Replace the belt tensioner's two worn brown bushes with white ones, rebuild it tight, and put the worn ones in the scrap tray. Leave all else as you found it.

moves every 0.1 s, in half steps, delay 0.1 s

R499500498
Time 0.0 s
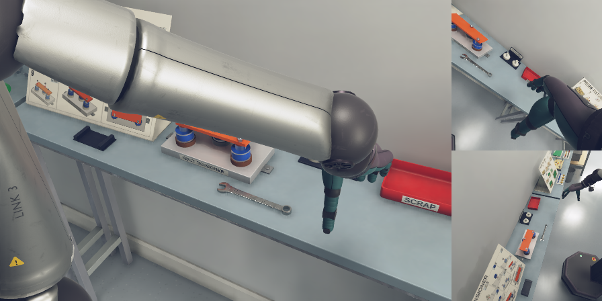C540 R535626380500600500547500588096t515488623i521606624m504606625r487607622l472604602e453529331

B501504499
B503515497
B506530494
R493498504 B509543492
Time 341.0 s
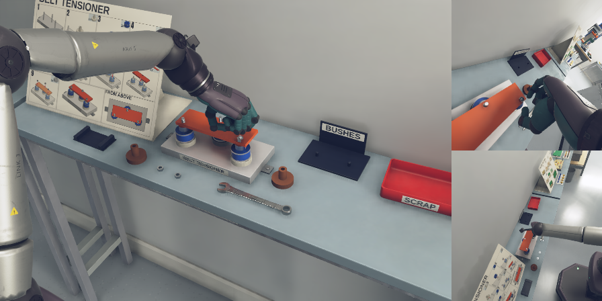C540 R493659462499600499600501504011t517529606i518565608m507544574r490540566l478539559e417572393

R451498490502384499500
R454498490502390499500
R457496491502396499500
R460496492502402499500
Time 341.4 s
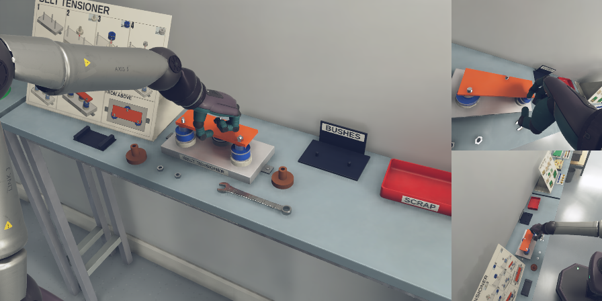C540 R486659461499600499583501556011t517529606i518565608m507544574r490540566l478539559e420567381

R464496492503404501500
R464498492503404501500
R462496493503402501500
R458496493503396501500
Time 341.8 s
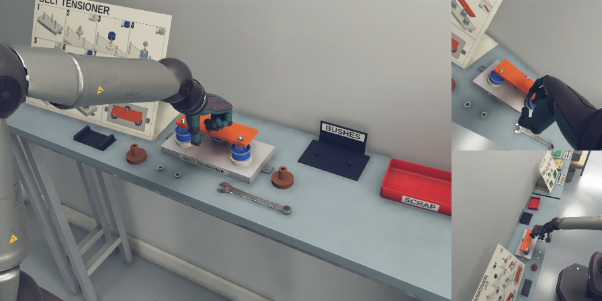C540 R480660460500600498542501591011t517529606i518565608m507544574r490540566l478539559e427565370

R454494495504390503500
R452494494502384504500
R452494494502380504500e598538488
R451496492502378504500e598544502
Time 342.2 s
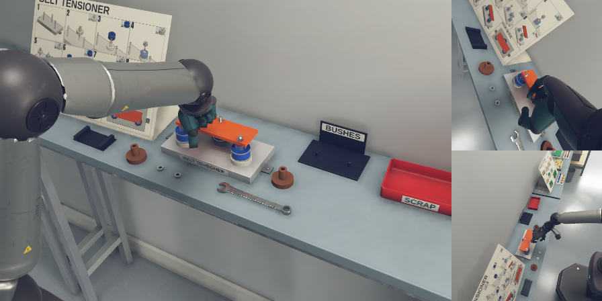C540 R472659459502600499475502597011t517529606i518565608m507544574r490540566l478539559e442569365

R454502490502382504500
R457510491500390504500
R464526492500412504500
R474538494500434504500
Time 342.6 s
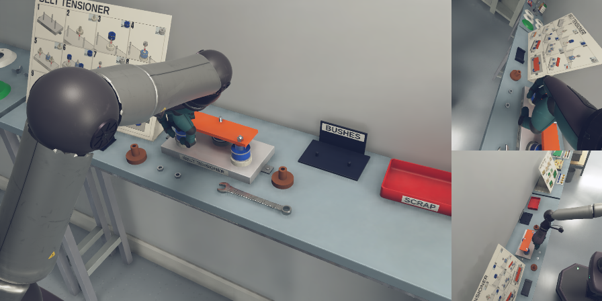C540 R465661458501600500424501565011t517529606i518565608m507544574r490540566l478539559e456576368

R484534495499462503500
hold
hold
hold
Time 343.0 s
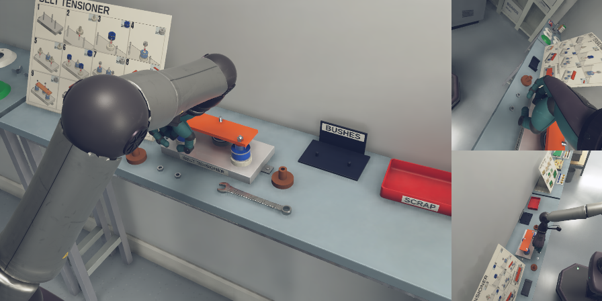C540 R463665458500600500414500551011t517529606i518565608m507544574r490540566l478539559e460580371

hold
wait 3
R499522498500494500500
R499548498500486500500
R500572500500482500500
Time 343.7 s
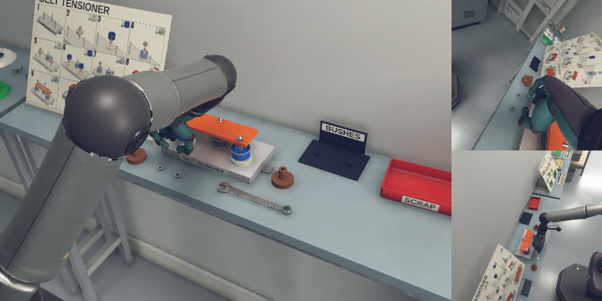C540 R463667458500600500413500550011t517529606i518565608m507544574r490540566l478539559e460580371

R500578500500480500500
R498570501500484500500
R497556499
R499544498
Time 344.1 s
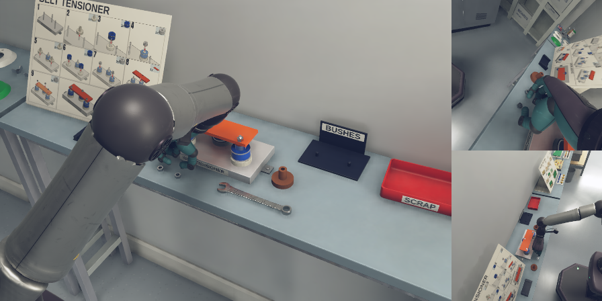C540 R463679458500600500409500541011t517529606i518565608m507544574r490540566l478539559e466586375

R499538498
R499530498
R499522498
R499512498
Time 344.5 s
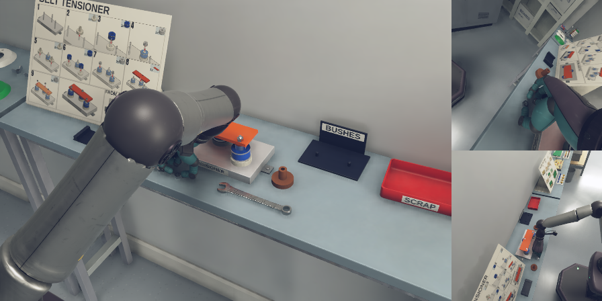C540 R463685458500600499408500540011t517529606i518565608m507544574r490540566l478539559e469590377

hold
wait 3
Rt500505500i500495500
R499500498
Ri500495500
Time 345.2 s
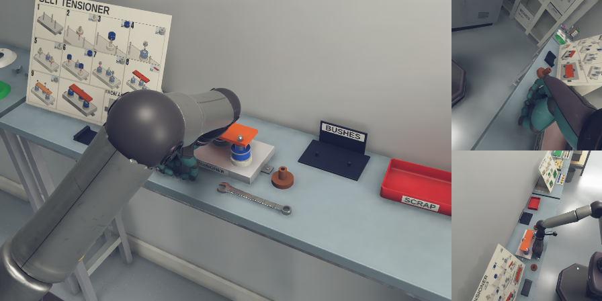C540 R463686458500600500408500540010t517529606i518564608m507544574r490540566l478539559e469590377

Ri500495500
Rt500501500
Rt500498500i500499500
Rt501501499i501499499m500500499r500500499l501500499
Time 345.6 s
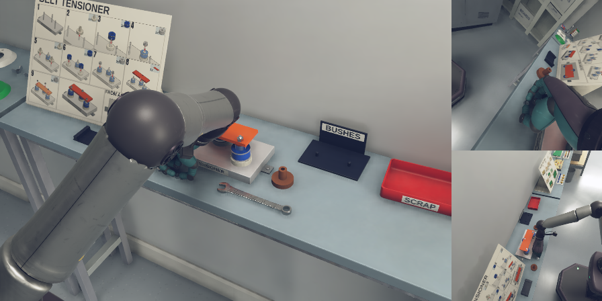C540 R462686458500600500408500540003t517533607i518558608m507544574r490540566l478539559e469590377

Rt501504497i501497497m500500497r500500497l501500497
Rt501505497i501496498
R499494498t500505498i500494498m500500497r500500497l500500497
R499488498m500500497r500500497l500500498
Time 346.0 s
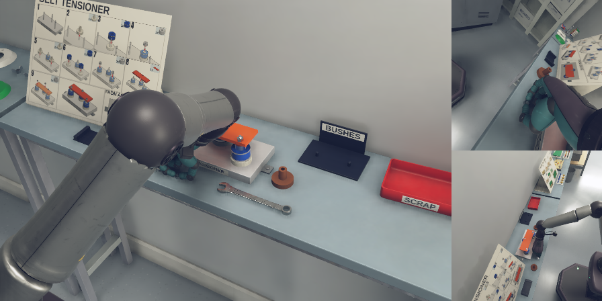C540 R463686458500600500408500540002t518534605i519558607m507544571r490540563l479540557e469590377

R499484498t500505498i501494498m500500497l500500498
R499480498i501494497m500500497r500500497l501501498
R499480498m500500497l501501498
R499480498m500500497r500501497l500501498
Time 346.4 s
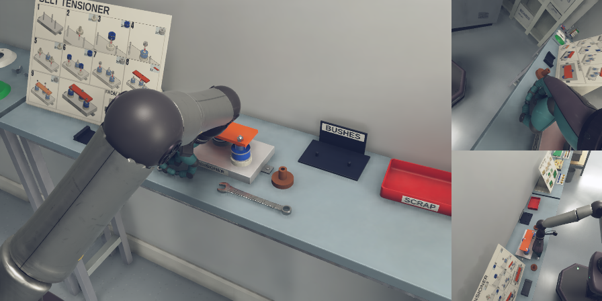C540 R463684458500600500408500540002t518534606i518558608m507544568r490540560l479540554e469589377

R499484498
Rm500501497l500501498
Rr500501499
hold
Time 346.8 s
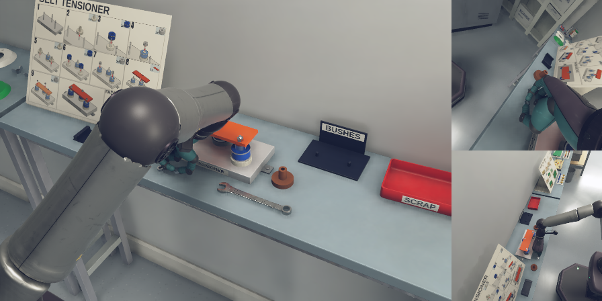C540 R463682458500600500408500540002t518534606i518558608m507544564r490540558l479541552e468588376

hold
R499484498r499501499
R499466498
R499434498
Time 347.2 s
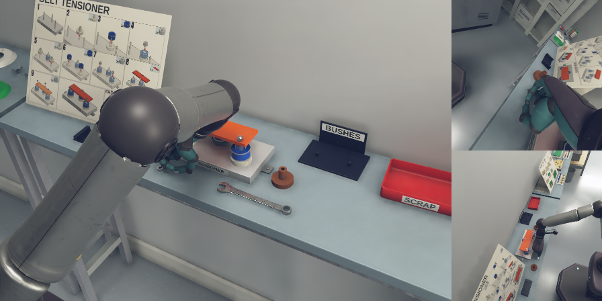C540 R463681458500600500408500540003t518534606i518558608m507545563r490542557l479542551e468588376

R503410501
R521392518500506500500
R544388540500512500500
R574416571500522500500
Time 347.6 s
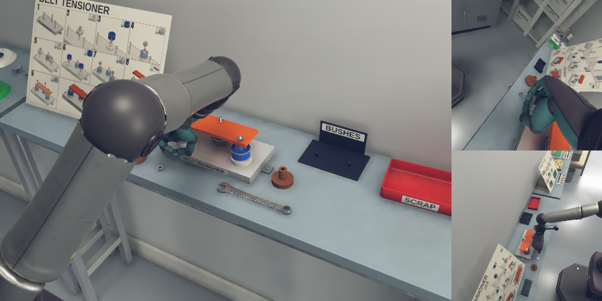C540 R465664461500600500409500543003t518534606i518558608m507545563r490542556l479542551e463583375

R597452593500530500500
R607482602500532500500
R599496597500530500500
R578510574502524499500
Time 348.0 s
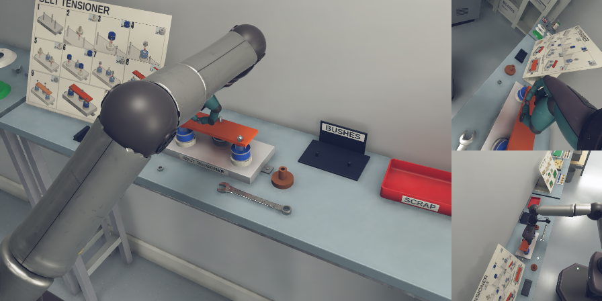C540 R481658476499600500417500556003t518534606i518558608m507545563r490542556l479542551e468592386

R551520550502518499500
R528520526
R513512511
hold
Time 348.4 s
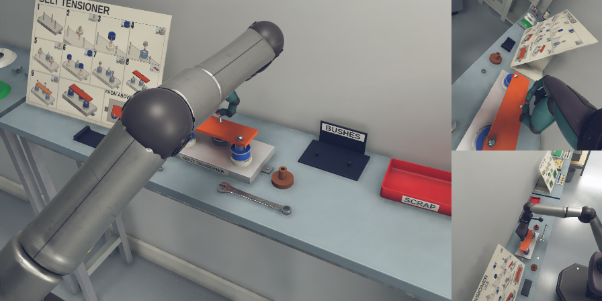C540 R487661483499600500422500562003t518534606i518558608m507545563r490542556l479542551e470598391

hold
hold
R499504498
R499508498
R499512498
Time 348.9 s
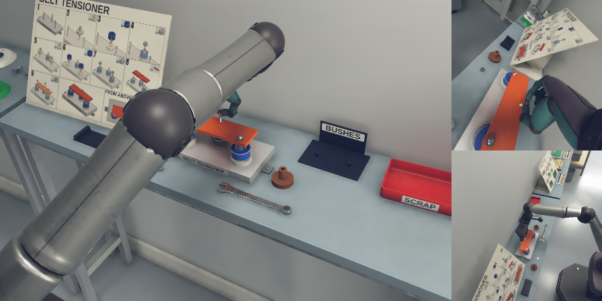C540 R488662483500600500422500563003t518534606i518558608m507545563r490542556l479542551e470599391

R499514498
hold
hold
hold
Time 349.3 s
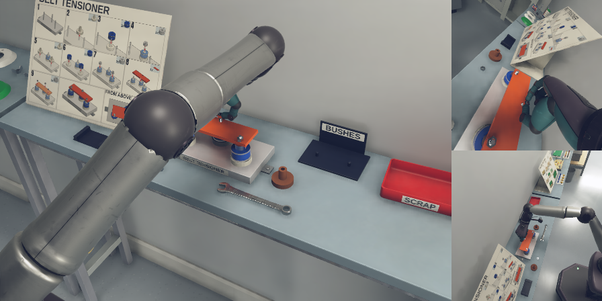C540 R488664483500600500422500563003t518534606i518558608m507545563r490542556l479542551e471599391

hold
R501502497t500508496i502491494r500501500
R500504496t500510496i502489494
R502506495
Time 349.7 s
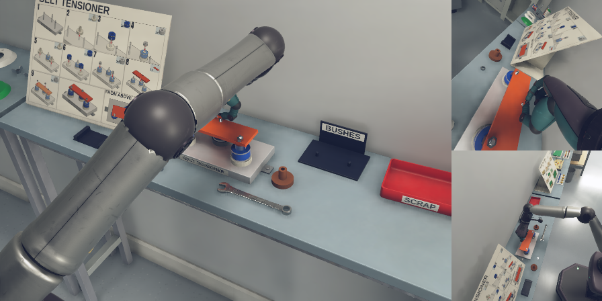C540 R488664483500600500422500563003t518534606i518558608m507545563r490542556l479542551e471599391

R501506497t501511495r500501499
R501502497500506500500i503488493
R501502497500514500500
R500500496500534500500
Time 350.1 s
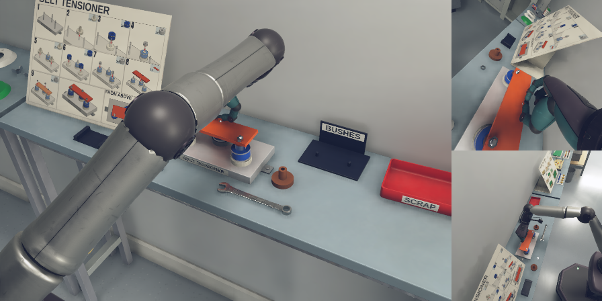C540 R488665483500600500423500564002t518534606i524557608m507545563r490543556l479542551e471599391

R500500496500556500500
R502498499500588500500t502510495i494492496
R502498499500618500500
R503500501501638497500
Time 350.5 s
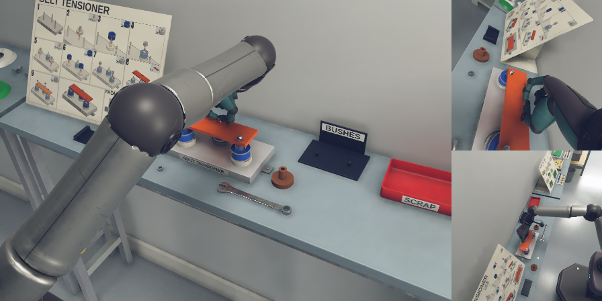C540 R488665482499600499448500585000t516535606i524556608m507545563r490543556l479542551e468593386

R506502499501646497500t502511494i498489493
R507500496502636499500
R509500495504624498500
R510498493504614498500
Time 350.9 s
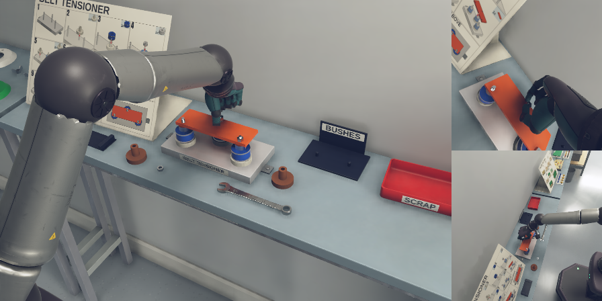C540 R487666483499600498529502596000t518536605i519554607m507545563r490543556l479542551e443576386

R508494494504610498500t499509496
R509492491501610497500
R509492491501616497500
R508492489501628497500
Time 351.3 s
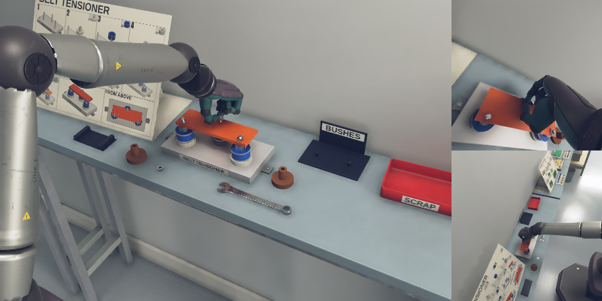C540 R487666483498600499573502569000t517537605i519554606m507545563r490543556l479542551e427574395

R508492489500640496500
R505492488500648496500
R502492487498644496500t499508496
R500492487498632496500
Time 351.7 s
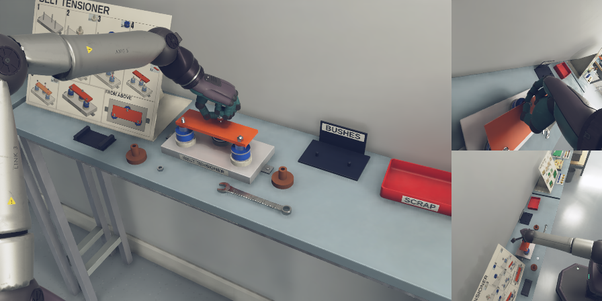C540 R488666483498600500600502501000t518537605i519554607m507545563r490543556l479542551e409583411

R498492488498610496500
R496492488499584498500t498509495i502491494
R496494488499558498500
hold
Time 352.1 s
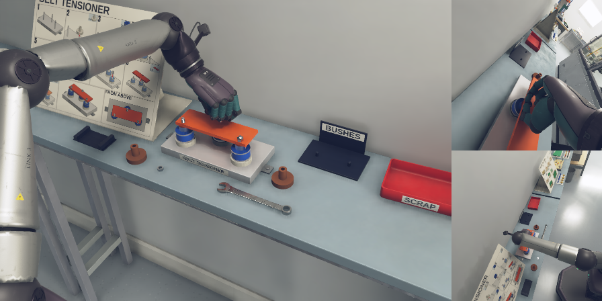C540 R488666483500600500582500443000t517537606i519554608m507545563r490543556l479542551e411600425

hold
hold
Rt502509495i502492494
hold
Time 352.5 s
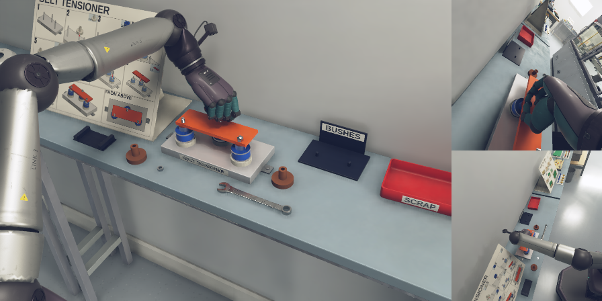C540 R488666483500600500578500438000t517537606i520554608m507545563r490543556l479542551e412601426

Rt501507496i500493495
Rt499503499i498497498
Rt498499500i498500500
R494494492t498497500i500502500
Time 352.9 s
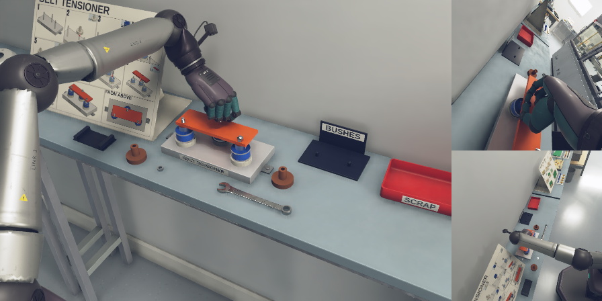C540 R488665482500600500578500438000t519536606i520555608m507545563r490543556l479542551e412601426

Rt498495501i500504499
Rt498493499i499509498m500499505r500499502l500498502
Rt498493499i498508498m500498507r500498506l501498506
Rt499497500i497506500m500498507r500499504l500499504
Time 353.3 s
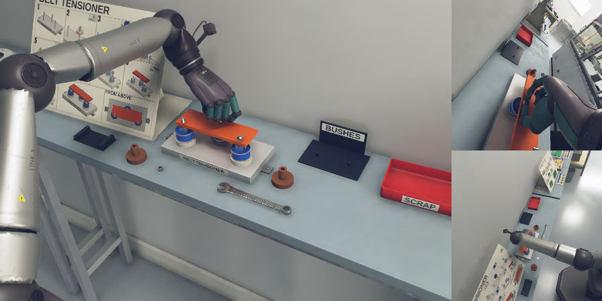C540 R487665482500600500578500438009t517529606i519562607m507544565r490542557l478540552e411601426

R502498499t500502500i498501500m499500506r500497504l500499502
R501486497501488502500m499501505r500498504l500500502
R501474497501470502500t501502500i500498500
R501474497500442500500
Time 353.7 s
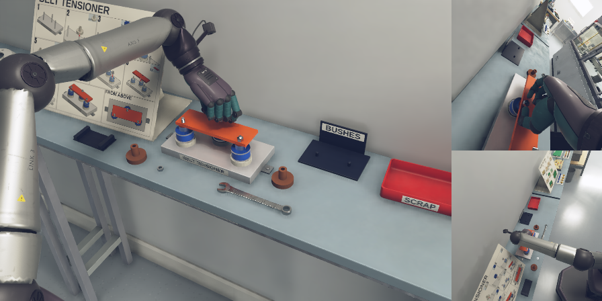C540 R487663482500600500582500442010t517529606i517565607m506544574r490539564l478539557e410599425

R503482496500418500500m500500501r500501501l500500502
R503492496500402500500r500501501
R501496497500392500500r500501501
R501498497502390499500r500500501l501500501
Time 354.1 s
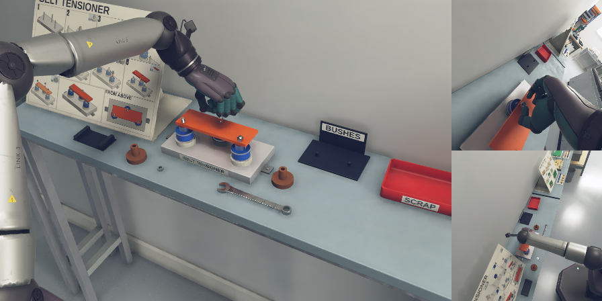C540 R488661482499600500599501487009t518530606i518564607m506543574r490540565l478539559e407587415

R499498498502388499500
R501498497502388499500
R501498497502388499500
R503496496502388499500
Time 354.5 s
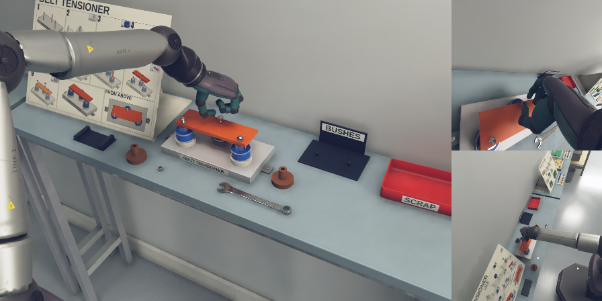C540 R488662482499600499592502540009t518530606i518564607m506543574r490540566l479539559e412579405

R502494499504388498500
R502492499504390498500
R502492499504390500500
R502492499504390500500
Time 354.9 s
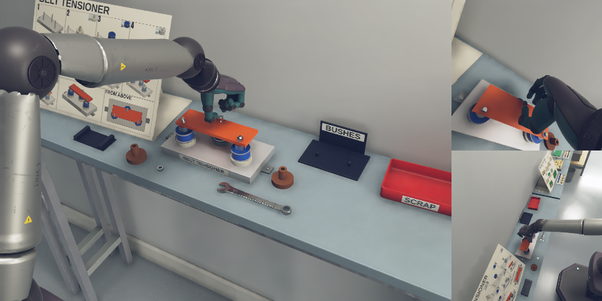C540 R488662482500600498546502589009t518530606i518564607m506543574r490540566l479539559e434573389

R503492501505388502500
R503492501504388503500
R503492501504388503500
R504494498504388503500
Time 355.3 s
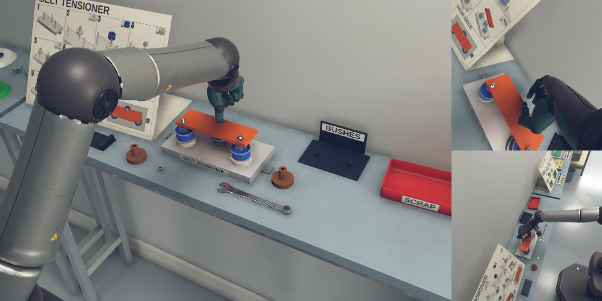C540 R488662483501600498486502599009t518530606i518564607m506543574r490540566l479539559e454580384

R504496498504388503500
R503496496502396504500
R503498496501408502500
R500498496499430503500
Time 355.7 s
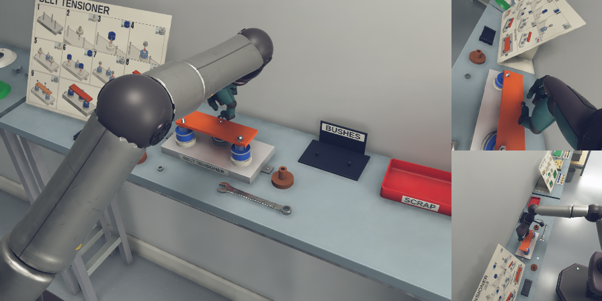C540 R488661483501600500434500575009t518530606i518564607m506543574r490540566l479539559e466593389

R500500496499452503500
R498500496499468503500
R499500498500480500500
R499498498500488500500
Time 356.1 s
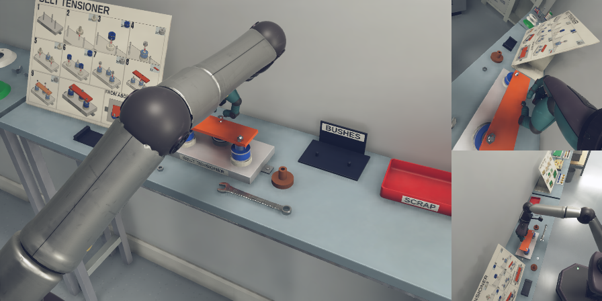C540 R488661483500600500419500559009t518530606i518564607m506543574r490540566l479539559e469598393

hold
hold
hold
hold
R499500498500518500500
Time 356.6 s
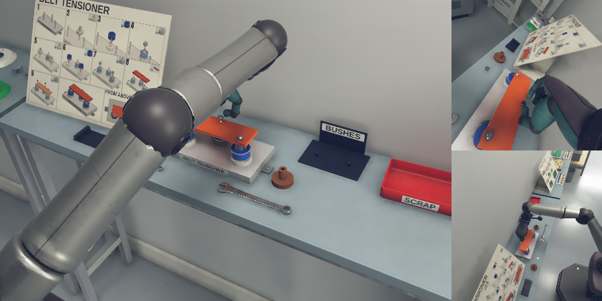C540 R488661483500600500417500556009t518530606i518564607m506543574r490540566l479539559e470600394

R499502498500538500500
R501502497500560500500
R500504496500570500500
R500506496500566500500
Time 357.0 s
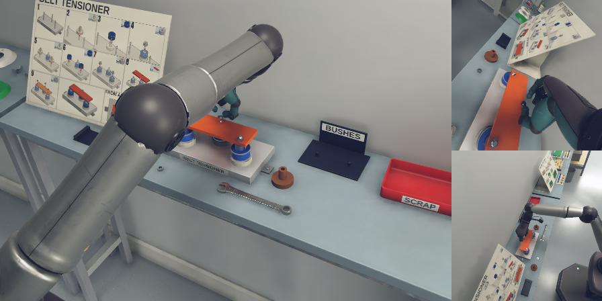C540 R488662483500600500434500575009t518530606i518564607m506543574r490540566l479539559e467593389

R500508496502552499500
R501512497502534499500
R499512498
R499510498
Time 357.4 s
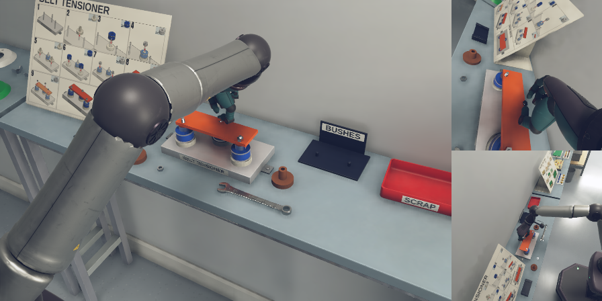C540 R488664482500600500454500589009t518530606i518564607m506543574r490540566l479539559e463588385

hold
hold
hold
Rt500505500i501495500
R499500498500504500500
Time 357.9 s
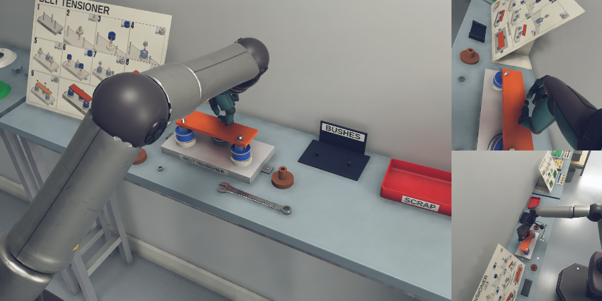C540 R488664482500600500455500589009t518530606i518564607m506543574r490540566l479539559e463588385

R499500498500508500500
R499498498500514500500i500495500
R499498498500530500500t500501500
R499500498500554500500t500497500i499500500
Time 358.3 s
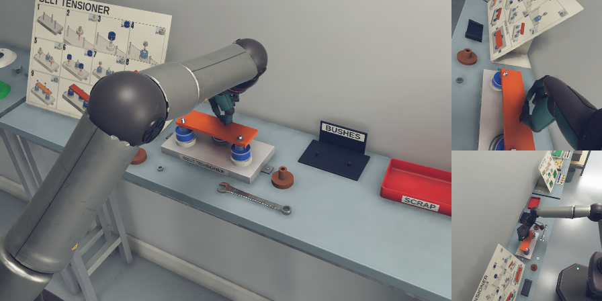C540 R488664482500600500459500591002t517534607i518559608m506544574r490540566l479539559e463587385

R500502496500588500500t501502498i501497498m500500499r500500499l500500499
R500504496500614500500m500500497r500500497l500500498
R499500494500622500500t501505498i501495498l500500497
R497500495502618499500i501494497m500500497r500500497
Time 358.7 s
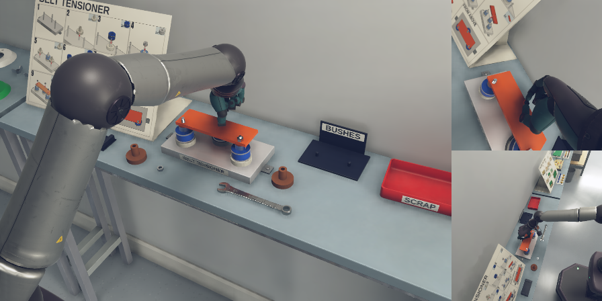C540 R488665482499600499505501600002t518534606i519559608m506544572r490540564l479540558e453580384

R497498495502612499500t500505498i501493497m500500497r500500497l500500498
R497498495501608497500t500506498i501492496m500500497l500501498
R497498495501608497500m500500497r500501498l500501498
R498498496499612498500e356534595
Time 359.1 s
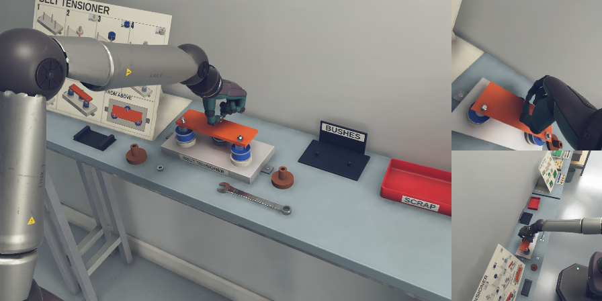C540 R488665482498600499568502573002t518534605i518559608m506544568r490540561l478540555e426574395

R498498496499626498500t501507497i502490495m500500497r500501498l500501498
R496496497498638496500
R496496497497646495500t500508497i502490495m500501498r500501498l500501498
R496496500497642495500t500509496i502489494m500501498r500501498
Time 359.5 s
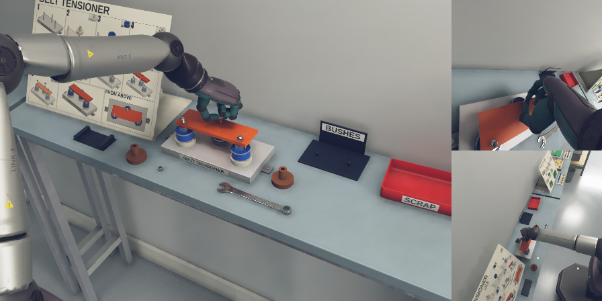C540 R488665481497600500598503520002t518534605i518558608m506544565r490541559l478541553e410581407

R496496500498628496500
R496498500498608496500
R496500500499582498500t501510495m500500499r499501499l500500499
R497500499497556499500
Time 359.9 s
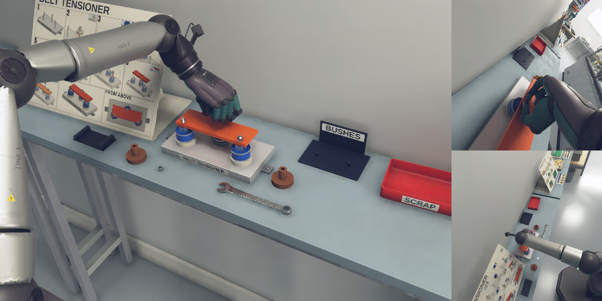C540 R488665481500600501588501453002t517534606i518558608m506545564r490542557l478542552e406597423

R497500499498532501500
hold
hold
hold
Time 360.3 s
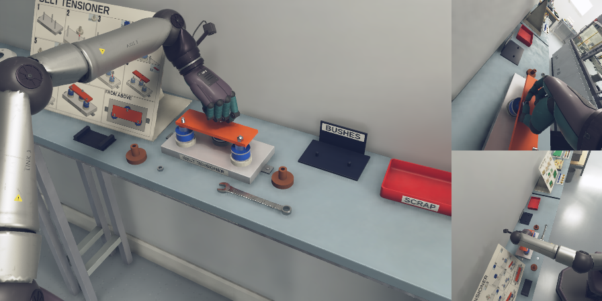C540 R488665481500600500578500437002t517534606i518558608m506545563r490543557l478542551e409603427

hold
R500498500500494500500t501508497i502491495
R500496500500484500500t501503499i501496498
R500494500500462500500t500499500i500501500
R502494499500436500500t500497500i499503500
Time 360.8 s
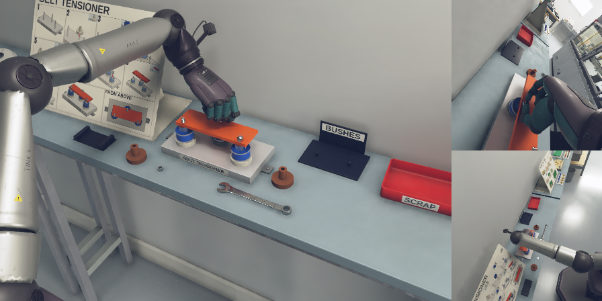C540 R488665481500600500579500439002t517534606i518558609m506545563r490543557l478542551e409602427

R501496497500406500500t500494500i499505500
R500496496500384500500t500496500i499505500m500500501
R500498496500370500500m500499505r500498504l500500503
R501498497500364500500i500502499m500500506r500499504l501498505
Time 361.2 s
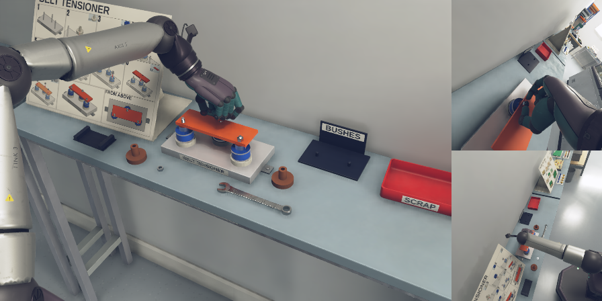C540 R488664482499600500598501478009t517530606i518563609m506545563r490543557l478542551e404592419

R501500497502366499500m500500506l500499503
R501500497502372499500m500500506r501498504l501498504
R499496498504378498500l501499504
R502494499504384498500m500500503r500499503l501499503
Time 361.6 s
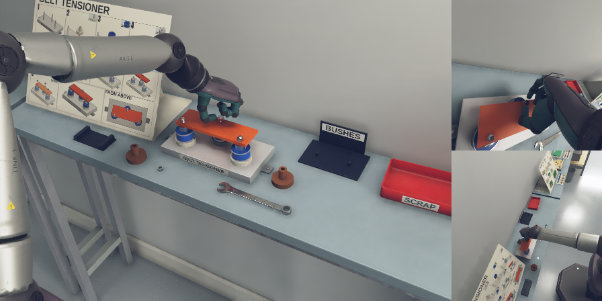C540 R488665482498600498583502556010t518530606i518565608m506544572r490540562l478540557e419576399

R502492499504388498500i500499500r500500502l500500502
R503492501504386498500m500500501l500500501
R503490501504384500500r500501502
R503490501505376502500
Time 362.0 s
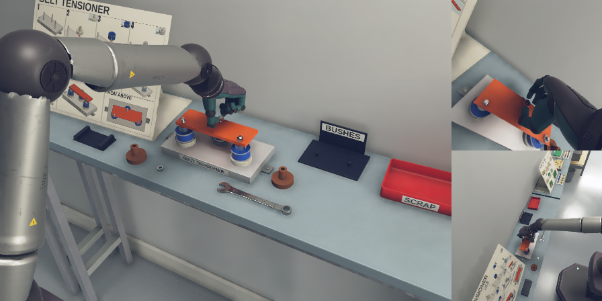C540 R488665482500600497534502594009t518530606i518564608m506544574r490539565l479539559e441575388

R503490501506368503500
R503492501505362504500
R502494499504362503500
R501498497504374503500
